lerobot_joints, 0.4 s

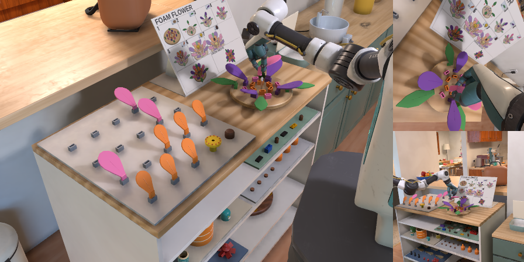R joints 26 52 69 32 -81 10, 427 -654 136, -30 -3 -95, 83 -51 -24, 4, tips 16 33 124, 16 60 125, 7 45 63, -10 42 56, -22 41 51. Torso joints 397. Base. Camera 109 551 774, 34 -73 -59, -91 -41 -2
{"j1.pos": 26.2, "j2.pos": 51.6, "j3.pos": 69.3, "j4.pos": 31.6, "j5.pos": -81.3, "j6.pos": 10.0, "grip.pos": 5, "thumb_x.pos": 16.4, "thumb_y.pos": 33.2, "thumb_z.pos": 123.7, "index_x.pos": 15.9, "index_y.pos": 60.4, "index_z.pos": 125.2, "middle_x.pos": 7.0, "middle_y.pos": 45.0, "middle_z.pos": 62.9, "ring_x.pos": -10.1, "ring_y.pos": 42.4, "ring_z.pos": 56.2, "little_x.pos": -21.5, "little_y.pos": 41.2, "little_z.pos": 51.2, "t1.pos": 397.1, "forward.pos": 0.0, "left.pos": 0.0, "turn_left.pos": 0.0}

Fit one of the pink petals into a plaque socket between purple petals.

{"j1.pos": 22.9, "j2.pos": 55.6, "j3.pos": 60.0, "j4.pos": 28.1, "j5.pos": -69.5, "j6.pos": 21.7, "grip.pos": 0, "thumb_x.pos": 16.3, "thumb_y.pos": 42.7, "thumb_z.pos": 121.2, "index_x.pos": 17.4, "index_y.pos": 50.4, "index_z.pos": 121.7, "middle_x.pos": 6.9, "middle_y.pos": 45.0, "middle_z.pos": 62.9, "ring_x.pos": -10.5, "ring_y.pos": 41.9, "ring_z.pos": 56.6, "little_x.pos": -21.1, "little_y.pos": 41.2, "little_z.pos": 51.2, "t1.pos": 397.1, "forward.pos": 0.0, "left.pos": 0.0, "turn_left.pos": 0.0}
